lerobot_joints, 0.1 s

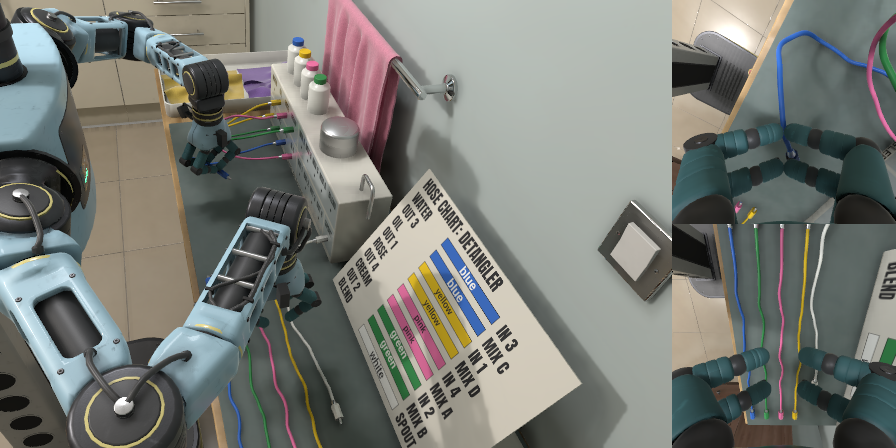R joints 76 76 -78 131 86 -91 55, 362 -261 907, 0 0 -100, 100 0 0, 24, tips 19 -20 109, 19 20 109, -19 20 109, -19 -20 109. L joints 55 56 -65 133 73 -99 -78, 339 171 869, -1 1 -100, 87 49 -1, 0, tips 19 8 109, 19 -8 109, -19 -8 107, -19 8 106. Torso joints 655. Base. Camera 224 -723 1590, 31 65 -69, 93 -34 10
{"right_j1.pos": 75.9, "right_j2.pos": 75.6, "right_j3.pos": -78.1, "right_j4.pos": 131.4, "right_j5.pos": 85.9, "right_j6.pos": -90.9, "right_j7.pos": 55.4, "right_grip.pos": 22, "right_thumb_x.pos": 18.6, "right_thumb_y.pos": -20.0, "right_thumb_z.pos": 109.0, "right_index_x.pos": 18.6, "right_index_y.pos": 20.3, "right_index_z.pos": 109.3, "right_middle_x.pos": -18.6, "right_middle_y.pos": 20.3, "right_middle_z.pos": 108.9, "right_ring_x.pos": -18.6, "right_ring_y.pos": -20.3, "right_ring_z.pos": 109.3, "left_j1.pos": 54.8, "left_j2.pos": 55.7, "left_j3.pos": -65.4, "left_j4.pos": 133.2, "left_j5.pos": 72.7, "left_j6.pos": -99.5, "left_j7.pos": -78.4, "left_grip.pos": 0, "left_thumb_x.pos": 18.6, "left_thumb_y.pos": 7.8, "left_thumb_z.pos": 109.0, "left_index_x.pos": 18.6, "left_index_y.pos": -8.3, "left_index_z.pos": 109.1, "left_middle_x.pos": -18.6, "left_middle_y.pos": -7.8, "left_middle_z.pos": 106.6, "left_ring_x.pos": -18.6, "left_ring_y.pos": 7.7, "left_ring_z.pos": 106.1, "t1.pos": 654.8, "forward.pos": 0.0, "left.pos": 0.0, "turn_left.pos": 0.0}

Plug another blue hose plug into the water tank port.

{"right_j1.pos": 75.8, "right_j2.pos": 75.6, "right_j3.pos": -78.1, "right_j4.pos": 131.4, "right_j5.pos": 85.9, "right_j6.pos": -90.9, "right_j7.pos": 55.4, "right_grip.pos": 22, "right_thumb_x.pos": 18.6, "right_thumb_y.pos": -20.4, "right_thumb_z.pos": 109.0, "right_index_x.pos": 18.6, "right_index_y.pos": 20.8, "right_index_z.pos": 108.8, "right_middle_x.pos": -18.6, "right_middle_y.pos": 20.6, "right_middle_z.pos": 108.8, "right_ring_x.pos": -18.6, "right_ring_y.pos": -20.9, "right_ring_z.pos": 108.6, "left_j1.pos": 52.8, "left_j2.pos": 51.8, "left_j3.pos": -69.1, "left_j4.pos": 129.3, "left_j5.pos": 67.0, "left_j6.pos": -97.3, "left_j7.pos": -79.5, "left_grip.pos": 0, "left_thumb_x.pos": 18.6, "left_thumb_y.pos": 4.8, "left_thumb_z.pos": 106.7, "left_index_x.pos": 18.6, "left_index_y.pos": -4.1, "left_index_z.pos": 106.6, "left_middle_x.pos": -18.6, "left_middle_y.pos": -8.4, "left_middle_z.pos": 106.4, "left_ring_x.pos": -18.6, "left_ring_y.pos": 7.6, "left_ring_z.pos": 105.9, "t1.pos": 654.8, "forward.pos": 0.1, "left.pos": 0.0, "turn_left.pos": 0.0}
